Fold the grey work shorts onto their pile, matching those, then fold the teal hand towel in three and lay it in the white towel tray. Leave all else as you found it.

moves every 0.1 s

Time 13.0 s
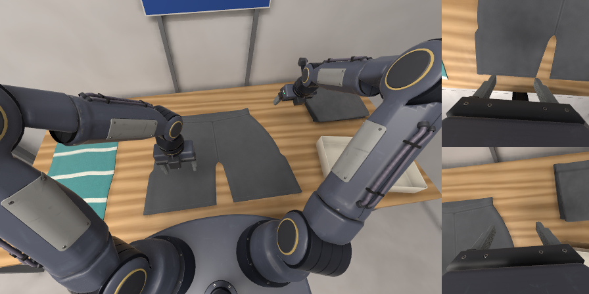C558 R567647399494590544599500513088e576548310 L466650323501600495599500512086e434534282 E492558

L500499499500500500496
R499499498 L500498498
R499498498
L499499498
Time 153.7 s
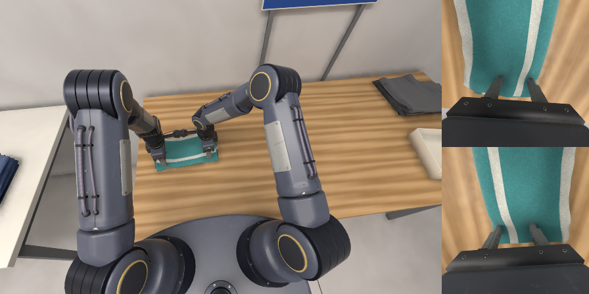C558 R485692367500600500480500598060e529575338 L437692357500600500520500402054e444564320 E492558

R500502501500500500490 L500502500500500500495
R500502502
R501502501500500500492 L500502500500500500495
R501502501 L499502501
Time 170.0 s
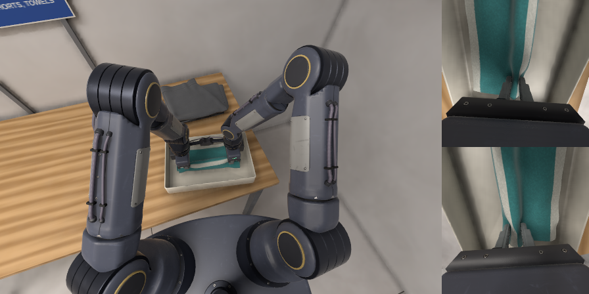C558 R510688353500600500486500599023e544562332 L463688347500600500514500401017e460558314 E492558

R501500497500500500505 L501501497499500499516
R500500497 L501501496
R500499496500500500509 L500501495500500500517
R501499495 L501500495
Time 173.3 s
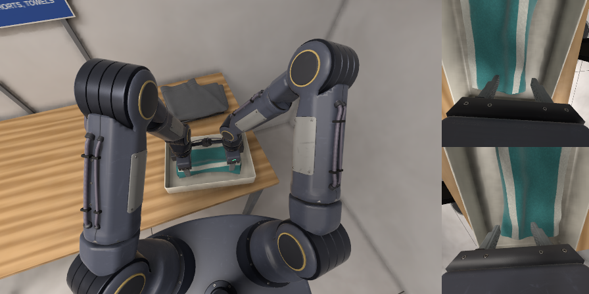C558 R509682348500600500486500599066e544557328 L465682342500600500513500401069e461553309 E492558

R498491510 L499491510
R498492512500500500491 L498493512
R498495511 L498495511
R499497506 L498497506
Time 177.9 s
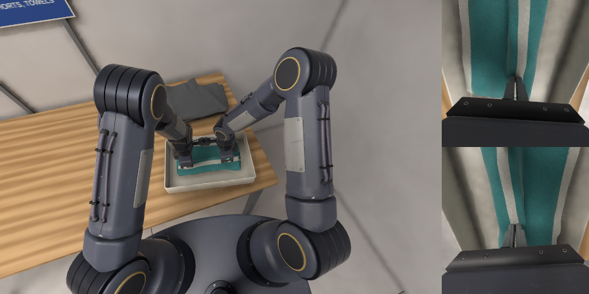C558 R504688352500600500486500599004e540563332 L466688347500600501514501401004e462559314 E492558

R500501499
L500501499
L500501500
L500502500
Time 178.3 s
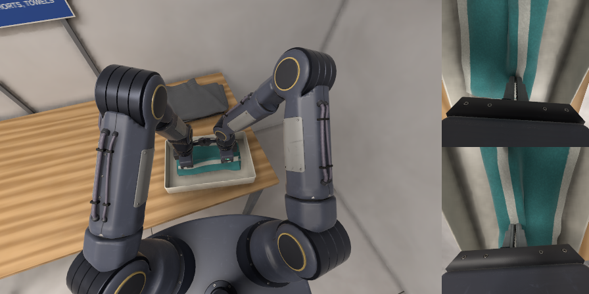C558 R504688352500600500486500599004e539563332 L466689347500600500514500401004e462559314 E492558

R500501499
L500501499
R500501498 L500501498
R500501496 L501501496
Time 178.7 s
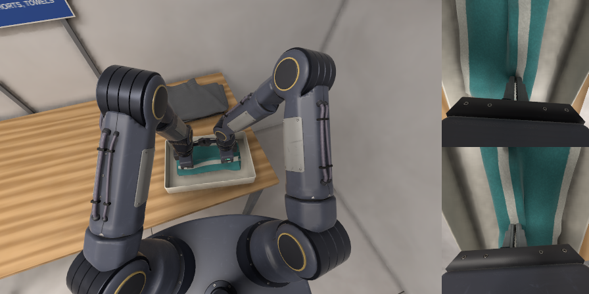C558 R503689352500600500486500599004e539563332 L466690347500600501514501401004e462560315 E492558

R500501494 L501501494
R501501492 L501501492
R501501492 L501500492
R501501491 L501500492
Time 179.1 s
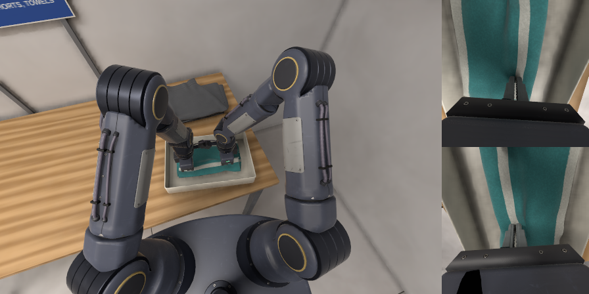C558 R504689350500600500486500599004e538562332 L466690345500600501514501401004e463559314 E492558

R502501491 L501500492
R502501491 L501501491
R501501492 L501501492
R501501492 L501501492
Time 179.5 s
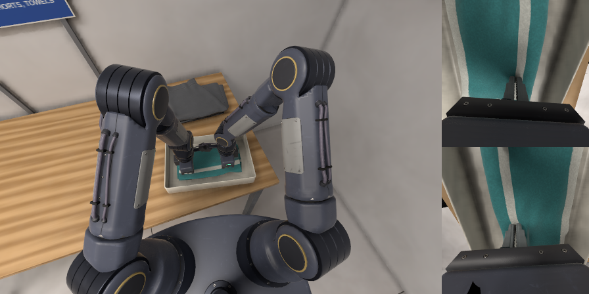C558 R504689347500600500486500599004e537561331 L467690342500600501514501401004e463559313 E492558

R501500493 L501500493
hold
hold
hold
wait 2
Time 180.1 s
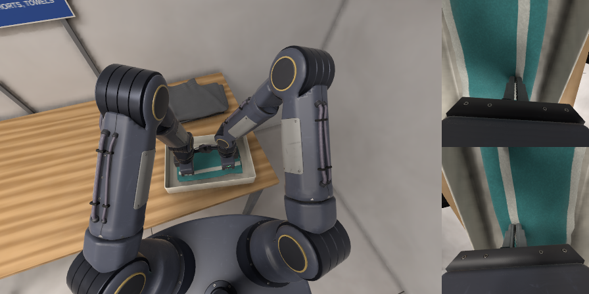C558 R504689345500600500486500599004e537561330 L467690340500600501514501401004e464558313 E492558

R500501499
R500502499 L500501499
R500503498
R500502496 L500501498
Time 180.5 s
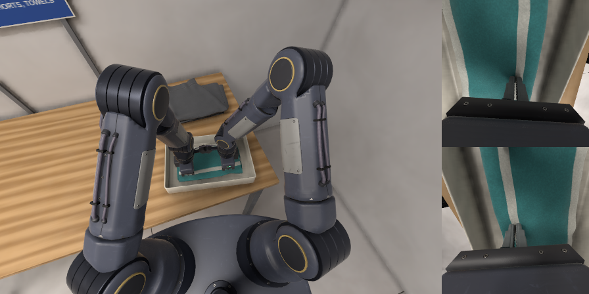C558 R504690345500600500486500599004e536561331 L467691340500600501514501401004e464558313 E492558

R500502495
R501501495
R501500494 L500501498
R501500494 L500501497
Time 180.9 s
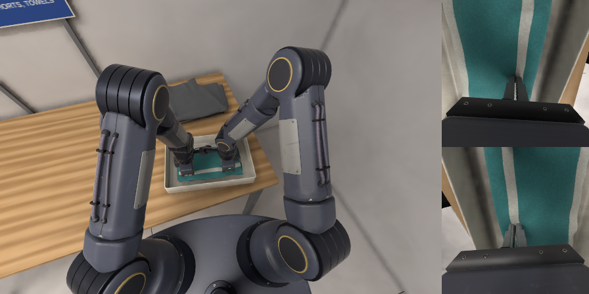C558 R505690343500600500486500599004e535561330 L467691340500600501514501401004e464558313 E492558

R500501495
hold
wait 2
R500499498 L500499499
R500496499 L500496499
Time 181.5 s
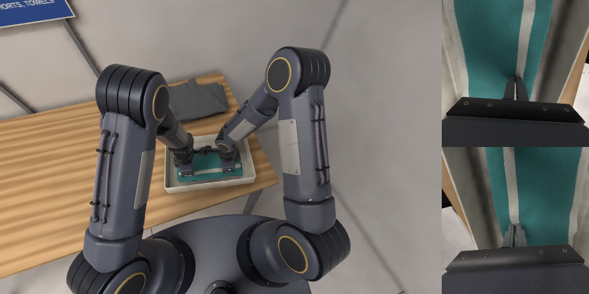C558 R505691343500600500486500599004e535560330 L467691340500600501514501401004e464558313 E492558

R500492499 L500492498
R500487499 L500487498
R500482499 L500482499
R500478500501500500507 L500478500499500500507
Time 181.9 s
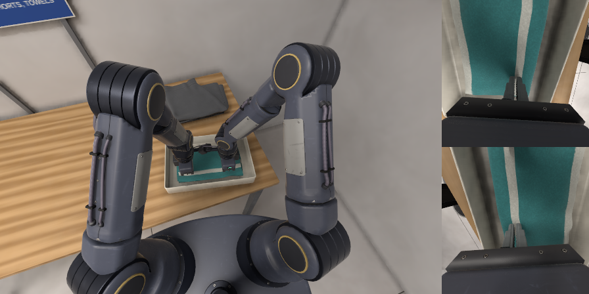C558 R505687342500600500486500599004e538557328 L467687339500600500514500401004e463554310 E492558

R500475499 L500475500
R500473499500499500530 L499473500500501500530
R503469500 L497469499
R506467500500500500540 L494466498500500501532
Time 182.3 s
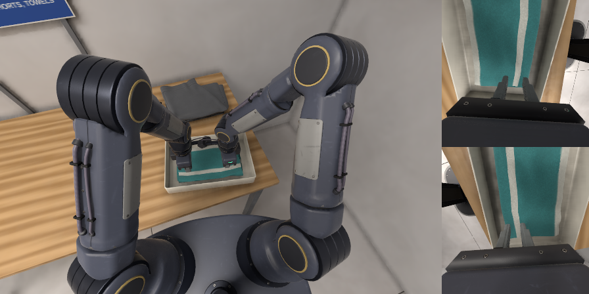C558 R505676343500600500485500599021e544551322 L467676340500600500513500401031e460547302 E492558

R508465500500500500528 L491465498
R510467500500500500527 L490467497500500500521e490483477
R513470501 L486470497
R517473502500500500514 L482473496500500500514
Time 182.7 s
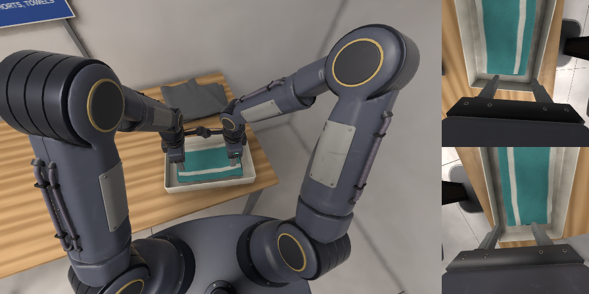C558 R509662343500600501486499599069e554544313 L463662339500600500513500401069e455539292 E492558

R521475503 L477474496
R526476503499500499513 L472475496500500500514
R530477503 L467478495
R533479504500500500510 L463480494500500500510
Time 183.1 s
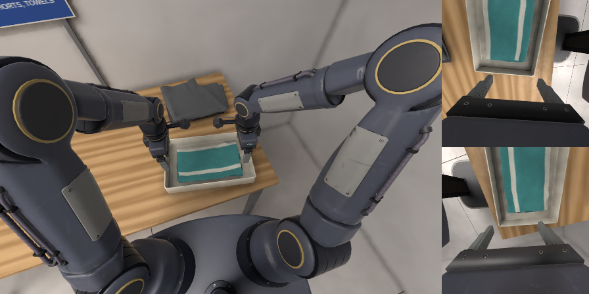C558 R520650345500600500485500599096e563540304 L450650338500600500513500401097e446534283 E492558

R532483504 L464483493
R530486503500501500504 L466486494500500501503
R522491502 L475491495
R515495501 L484495497
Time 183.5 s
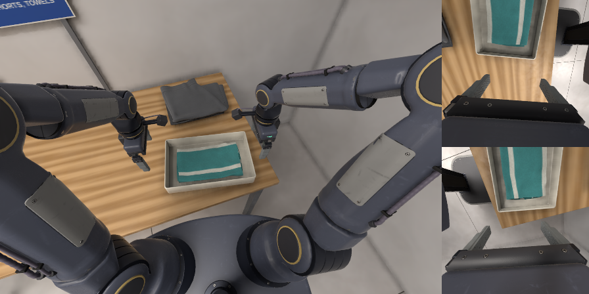C558 R532644347499600500486500599110e569538296 L437644336500600500513500401110e437532278 E492558

R507497501 L493498498e501500500
R502498500
L500499499500500500500
R500500499
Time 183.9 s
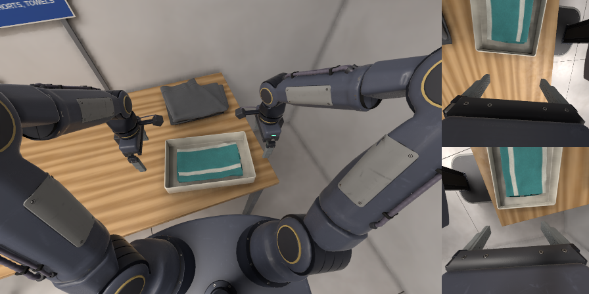C558 R534643347500600500486500599110e570537295 L435644335499600500513500401110e437532277 E492558

hold
hold
hold
R500500499
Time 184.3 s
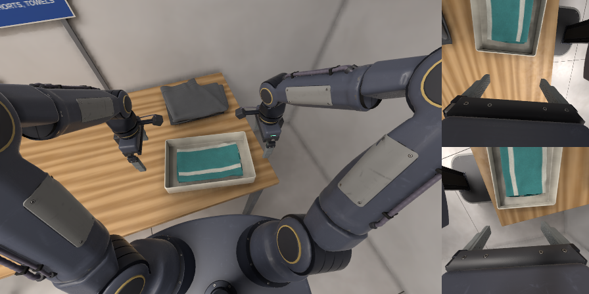C558 R534643347500600500486500599110e570537295 L435643335500600500513500401110e437532277 E492558

hold
hold
hold
hold
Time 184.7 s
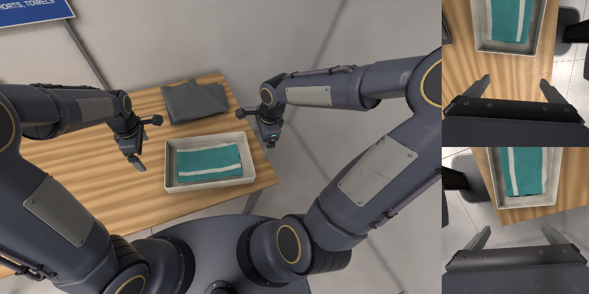C558 R534644347500600500486500599110e570537296 L435643335500600500513500401110e437532277 E492558

done
